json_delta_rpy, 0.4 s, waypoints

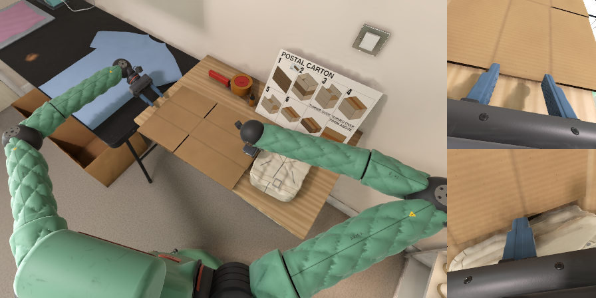R 609 -303 847, 27 -16 -95, 83 -47 31, 0. L 853 194 832, -43 -75 -50, -87 50 0, 60. Camera 118 -226 1703, 48 6 -87, 9 -100 -2

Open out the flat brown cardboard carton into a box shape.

{"right": {"position": {"x": -5.9, "y": -22.6, "z": -12.0}, "rotation": {"roll": 0.0, "pitch": -0.3, "yaw": 0.0}}, "left": {"position": {"x": -5.3, "y": -8.5, "z": -2.0}}}
